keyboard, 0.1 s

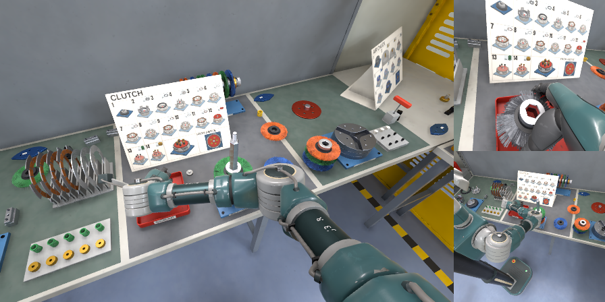R -254 622 371, -35 93 11, 28 -1 96, 96, tips 15 -20 119, 22 115 120, 4 113 122, -12 109 120, -28 102 103. Base. Head -3 49. Camera 690, 0 75 66, 100 0 0

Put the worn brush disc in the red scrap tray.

-
